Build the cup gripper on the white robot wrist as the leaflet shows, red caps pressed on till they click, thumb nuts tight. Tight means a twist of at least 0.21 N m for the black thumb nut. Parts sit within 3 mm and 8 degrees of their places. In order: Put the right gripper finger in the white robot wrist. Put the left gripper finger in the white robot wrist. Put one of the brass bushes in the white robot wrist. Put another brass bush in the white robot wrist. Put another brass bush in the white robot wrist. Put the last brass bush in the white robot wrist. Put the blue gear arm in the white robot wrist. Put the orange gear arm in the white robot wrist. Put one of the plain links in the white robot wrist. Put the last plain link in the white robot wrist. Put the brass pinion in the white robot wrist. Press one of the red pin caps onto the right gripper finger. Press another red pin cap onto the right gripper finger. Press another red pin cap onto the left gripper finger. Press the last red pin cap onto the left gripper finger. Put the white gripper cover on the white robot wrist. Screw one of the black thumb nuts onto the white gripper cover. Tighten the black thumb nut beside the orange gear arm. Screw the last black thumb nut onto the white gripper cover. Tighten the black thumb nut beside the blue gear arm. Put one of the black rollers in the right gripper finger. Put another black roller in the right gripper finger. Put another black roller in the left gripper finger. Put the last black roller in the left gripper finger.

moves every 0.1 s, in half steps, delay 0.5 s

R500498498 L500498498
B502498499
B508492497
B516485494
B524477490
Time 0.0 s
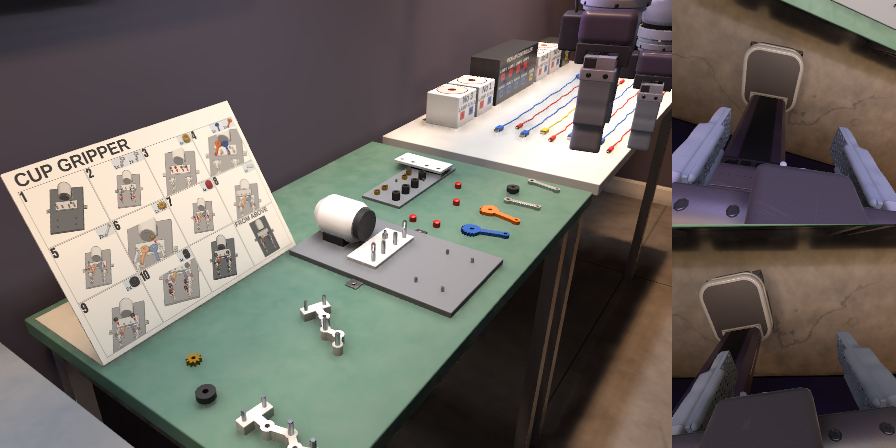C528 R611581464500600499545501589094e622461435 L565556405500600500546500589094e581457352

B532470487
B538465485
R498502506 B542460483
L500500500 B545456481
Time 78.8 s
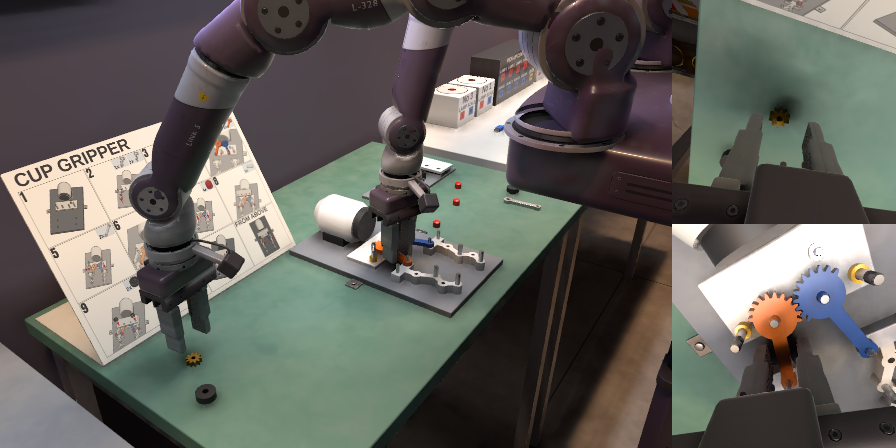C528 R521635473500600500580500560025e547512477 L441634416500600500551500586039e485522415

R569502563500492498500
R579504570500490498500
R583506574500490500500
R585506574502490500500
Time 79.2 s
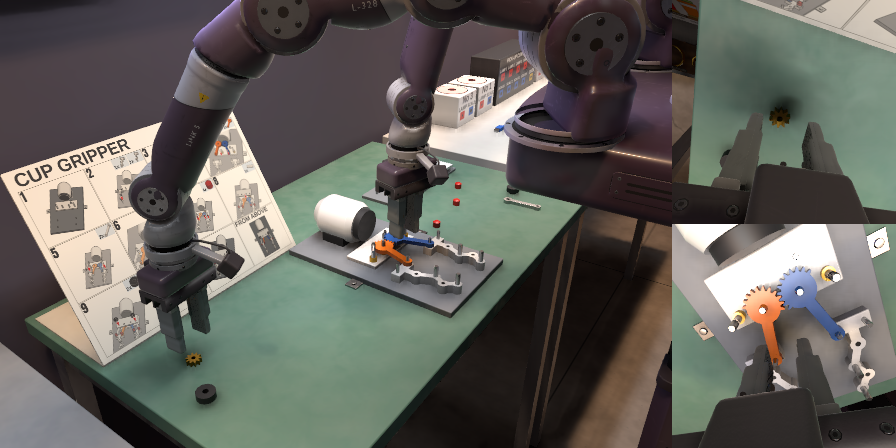C528 R527625478499600500579500562025e551502481 L441634416500600500551500586039e485522415

R587504574500488500500
R585504574500488500500
R585506574502490498500
R585506574502490498500
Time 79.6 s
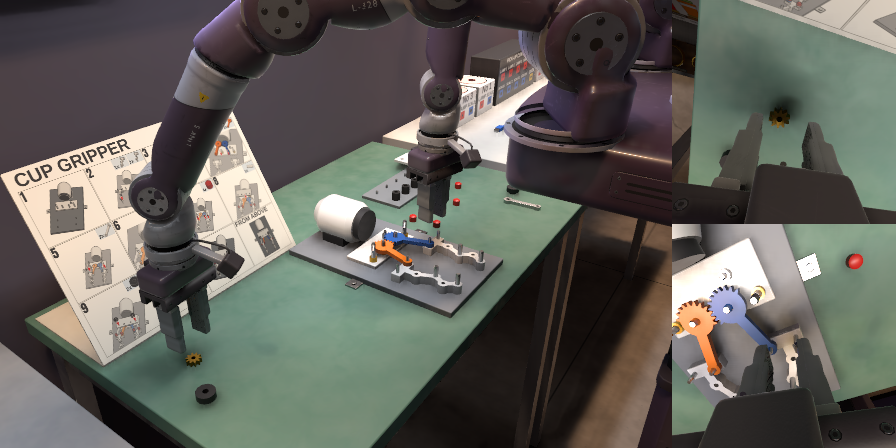C528 R542626493500600500574500567025e554500492 L441634416500600500551500586039e485522415

R585504574502488498500
R585504574502488498500
R585506574504490498500
R583506572504490498500
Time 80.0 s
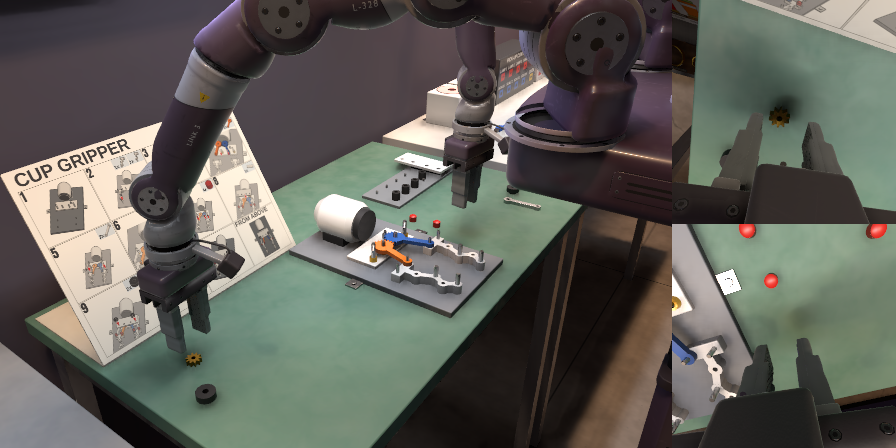C528 R560627509500600499568501573025e560500510 L441634416500600500551500586039e485523415

R573506564502492498500
R562508553502492498500
R542520536
R523530521502498498500
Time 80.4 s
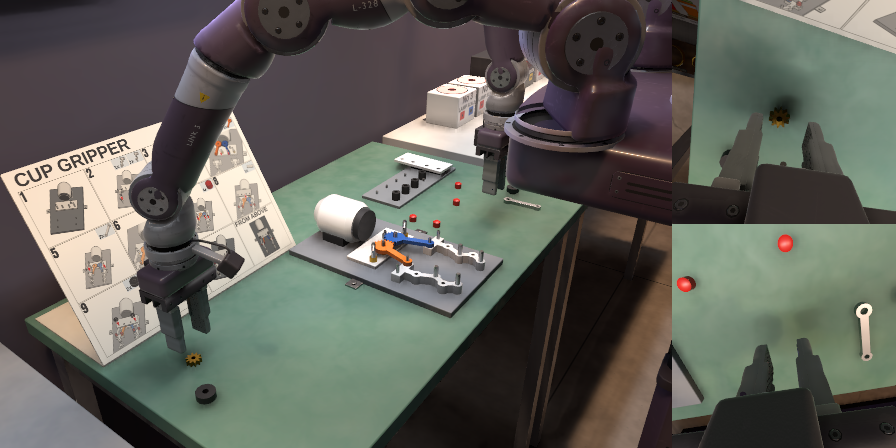C528 R578628525500600499561501579025e573501530 L441634416500600500551500586039e485523415

R512522511
hold
hold
hold
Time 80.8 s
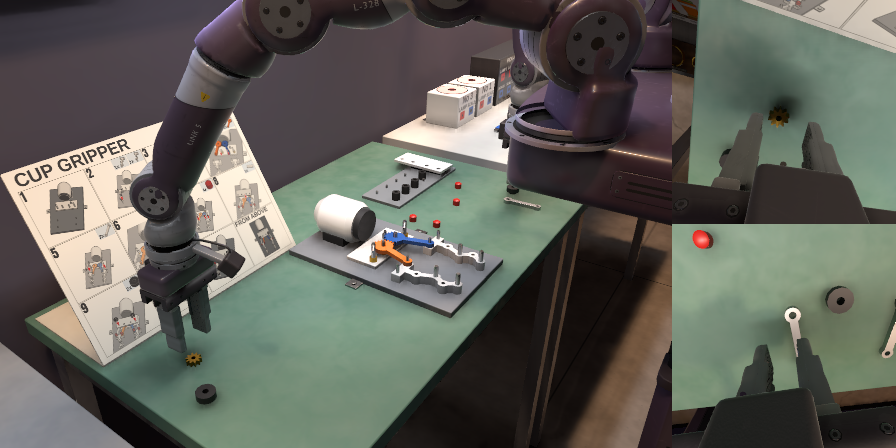C528 R591631536499600499557501582025e587504543 L441634416500600500551500586039e485523415

R502510494
R504522490
R506532492
R504534494
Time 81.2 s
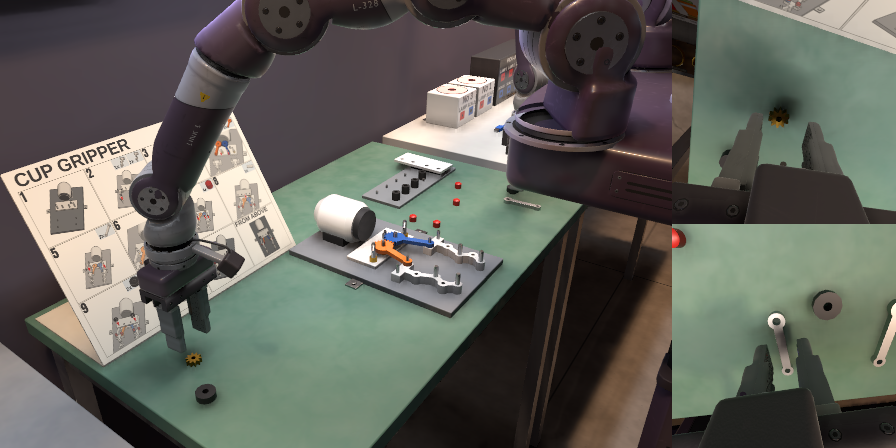C528 R592634538500600499557500582025e588507545 L441634416500600500551500586039e485523415

R502528496
R502520498
hold
hold
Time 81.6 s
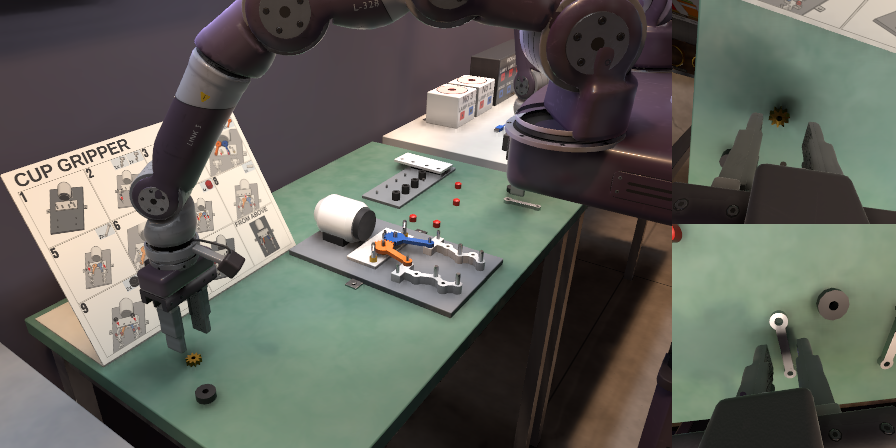C528 R592639536500600500557500582025e587512545 L441634416500600500551500586039e485523415

hold
R502500500
R502500500500498500475
hold
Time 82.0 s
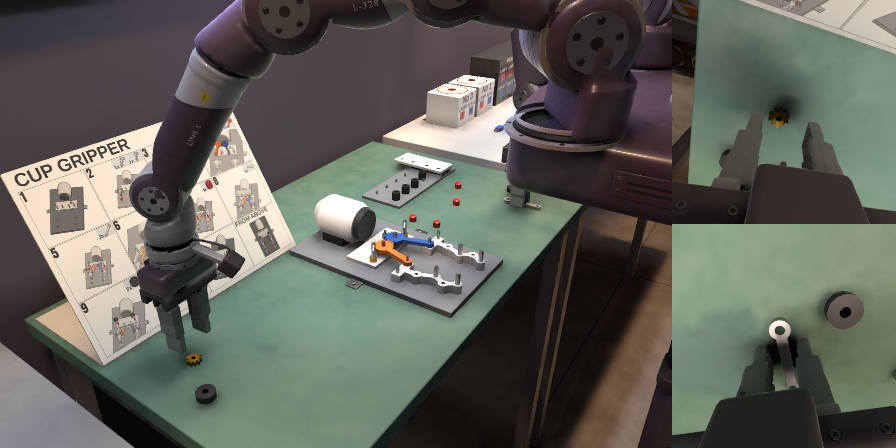C528 R592643536500600500557500582025e587517546 L441634416500600500551500586039e485523415

hold
hold
hold
hold
R500476498
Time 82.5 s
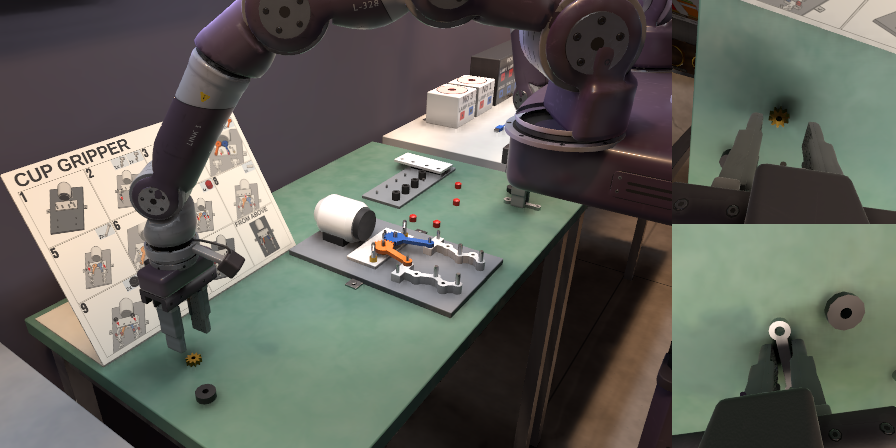C528 R592643536500600500556500583009e587517546 L441634416500600500551500586039e485523415

R494456494
R477460481500498500500
R457472468500494500500
R438476455500492502500
R425476444498492502500
R419476438498490502500
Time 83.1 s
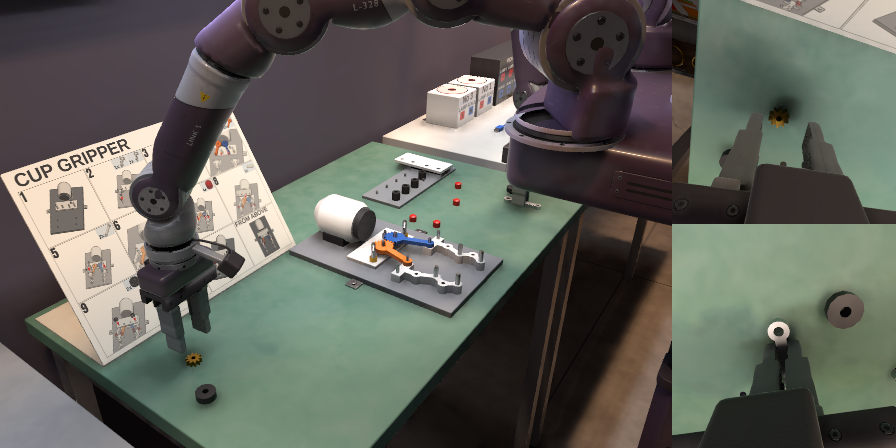C528 R592640536500600500556500583009e586512545 L441634416500600500551500586039e485523415

R415476438498488502500
R415476438498490502500
R415476438498490502500
R415474438496490502500
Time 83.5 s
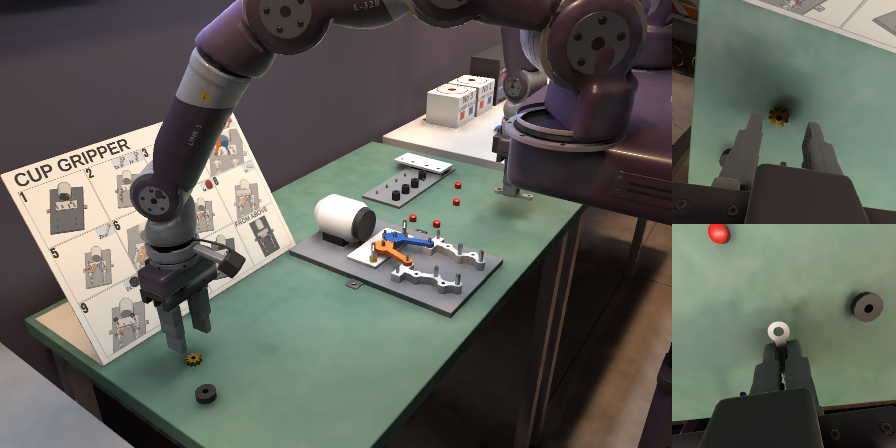C528 R581634528501600501553499585009e572506532 L441634416500600500551500586039e485523415

R415474438496490502500
R415476442498490502500
R419478442500490502500
R430488447500490500500
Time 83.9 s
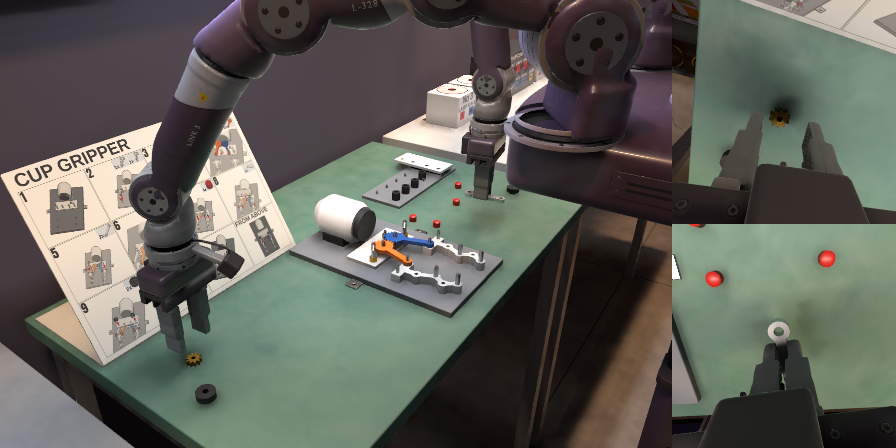C528 R563629514501600501546499589009e560501512 L441634416500600500551500586039e485523415

R444502455498492500500
R463522470498496502500
R481534485
R494524496500498502500
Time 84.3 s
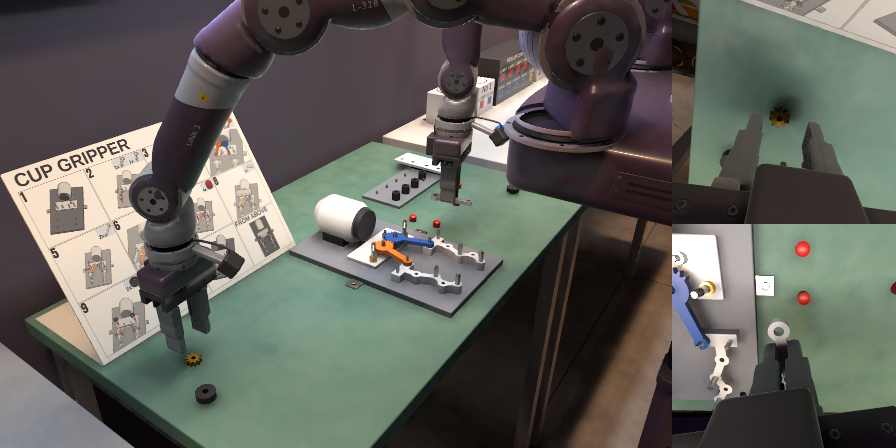C528 R544624501501600500540500592009e555497497 L441634416500600500551500586039e485522415

hold
hold
hold
R504502498
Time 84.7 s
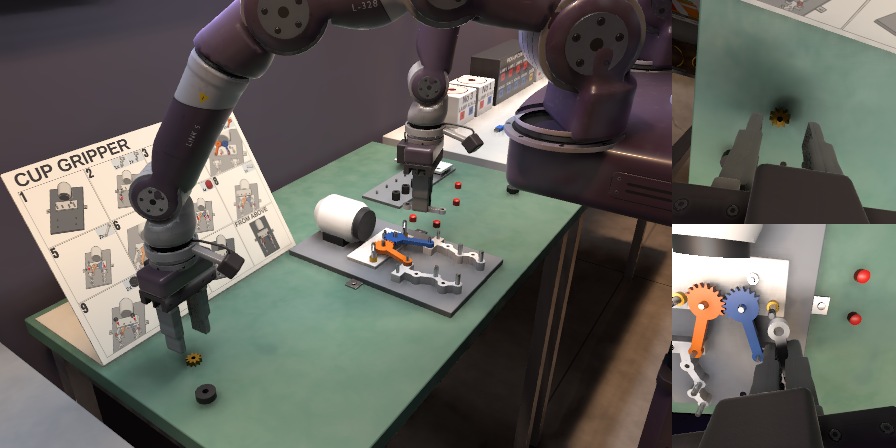C528 R533626493501600500535500594009e551502492 L441634416500600500551500586039e485522415

R506506498
R504508500
R504506502
R504504500
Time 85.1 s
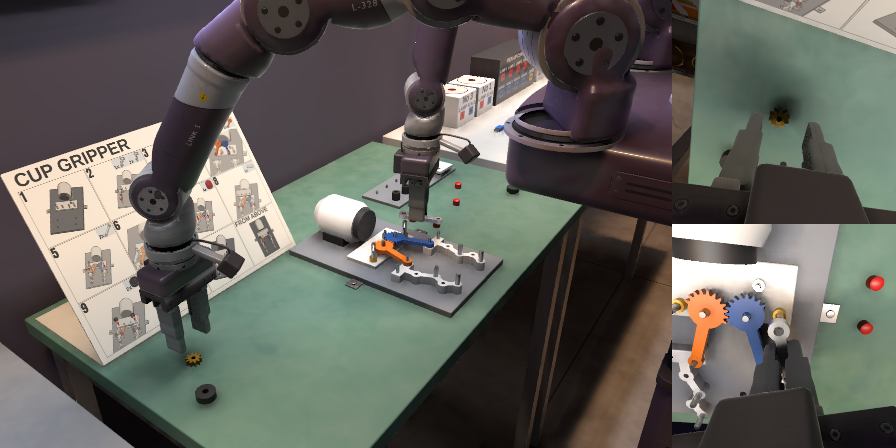C528 R532628493500600500535500594009e551503492 L441634416500600500551500586039e485522415

R502504500
R502502500
hold
hold
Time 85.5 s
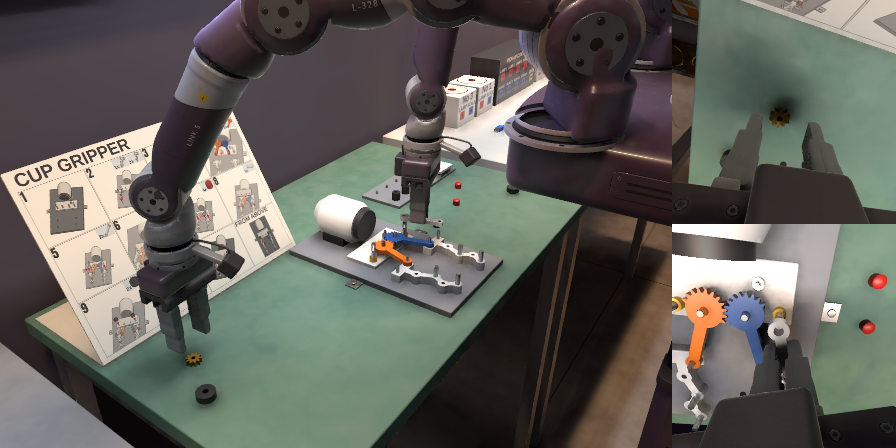C528 R532630493500600500535500594009e550505492 L441634416500600500551500586039e485522415

R504504500
R504512500
R502516500
R502516500
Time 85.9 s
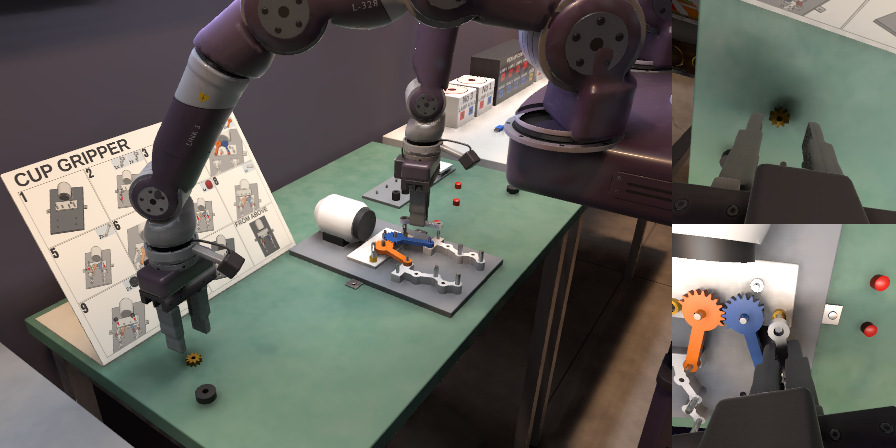C528 R532631493500600500535500594009e550505492 L441634416500600500551500586039e485522415

R502514500
R502512500
R502510500
R504508500
hold
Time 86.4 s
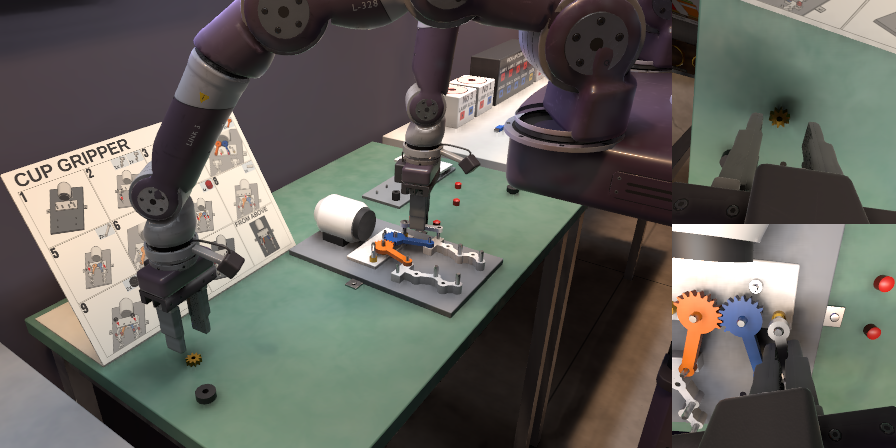C528 R533634493500600500535500594009e549508492 L441634416500600500551500586039e485522415

hold
R502502502500502500513
hold
R502500500500500502500
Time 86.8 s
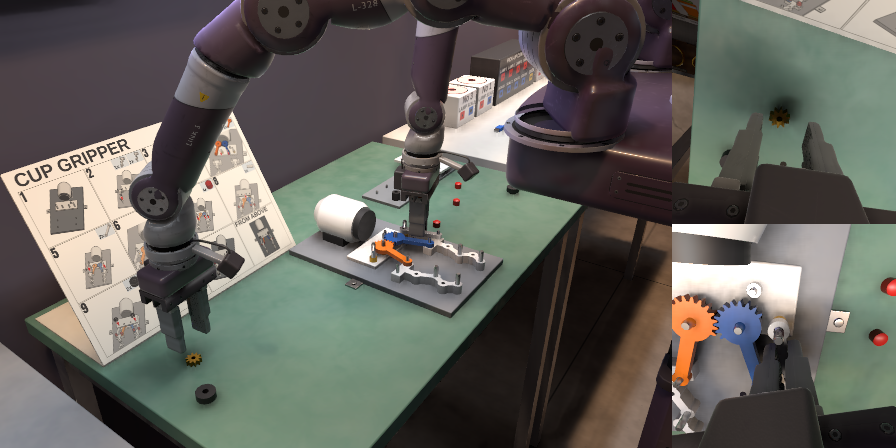C528 R532636493500600500535500594009e549510492 L441634416500600500551500586039e485522415

hold
hold
hold
R504478500
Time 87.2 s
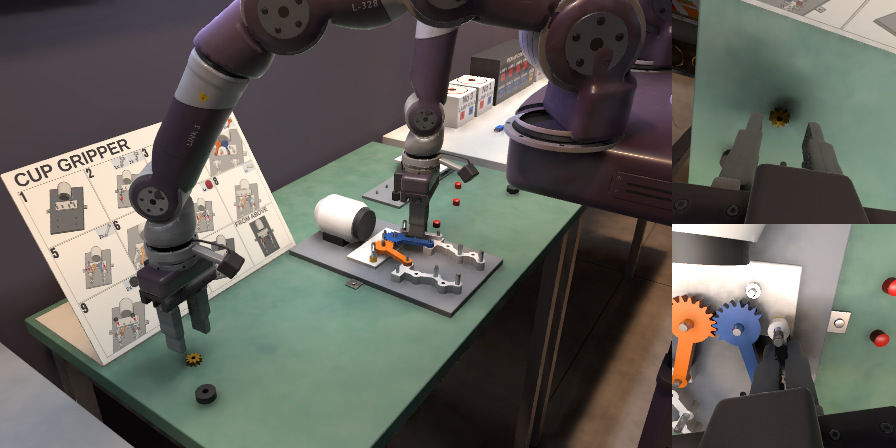C528 R533637493501600500535500594022e548511492 L441634416500600500551500586039e485522415

R506458502
R514446511500502500500
R527448521500504500505
R548468540500508500500
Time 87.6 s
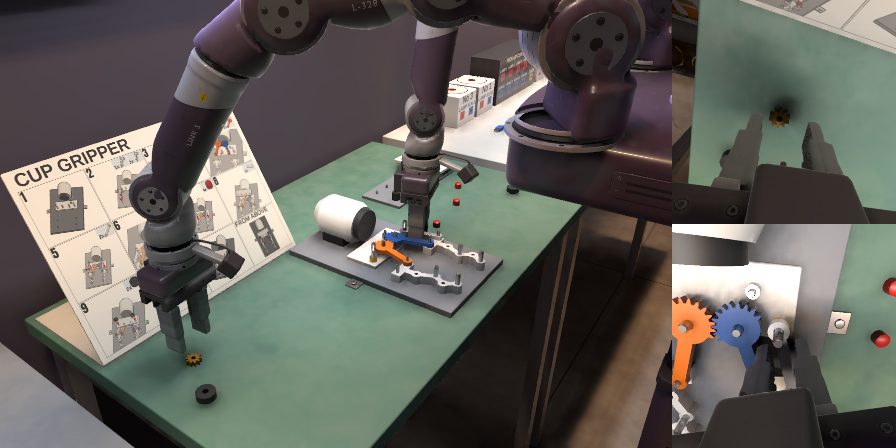C528 R532637493500600500535500594022e548511492 L441634416500600500551500586039e485522415

R565490557500512498500
R575502564500514498500
R581506566500514500500
R581504568500514500500
